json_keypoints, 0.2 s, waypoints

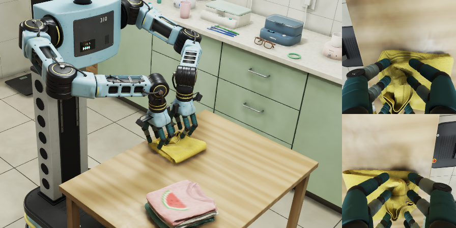R 508 -52 840, 0 10 -99, -100 8 1, 32, tips 19 -25 131, 19 23 131, -19 23 131, -19 -23 131. L 521 59 839, 0 0 -100, 100 -8 0, 32, tips 19 25 131, 19 -23 131, -19 -23 131, -19 23 131. Base. Camera 1451 -1158 1766, -55 68 -49, 75 66 7
{"right": {"points": [508.4, -64.7, 959.2, 534.1, -54.4, 839.7, 482.7, -50.2, 840.1], "thumb": [18.5, -24.8, 131.1], "index": [18.6, 23.0, 130.6], "middle": [-18.6, 22.8, 130.7], "ring": [-18.6, -22.8, 130.8]}, "left": {"points": [520.9, 58.3, 959.4, 546.8, 56.5, 839.4, 495.5, 60.6, 839.3], "thumb": [18.7, 24.7, 131.1], "index": [18.6, -23.0, 130.7], "middle": [-18.6, -23.1, 130.7], "ring": [-18.6, 23.0, 130.6]}, "base": [0.0, 0.0, 0.000]}

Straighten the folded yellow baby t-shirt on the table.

{"right": {"points": [508.1, -64.2, 960.6, 529.9, -53.5, 841.0, 486.4, -49.9, 841.4], "thumb": [18.5, -19.8, 131.1], "index": [18.6, 19.0, 130.6], "middle": [-18.6, 18.8, 130.7], "ring": [-18.6, -18.8, 130.8]}, "left": {"points": [521.1, 57.9, 961.5, 533.4, 57.0, 841.6, 509.2, 59.0, 841.5], "thumb": [18.7, 9.7, 126.1], "index": [18.6, -2.0, 122.7], "middle": [-18.6, -2.1, 122.7], "ring": [-18.6, 2.0, 122.6]}, "base": [0.0, 0.1, 0.000]}
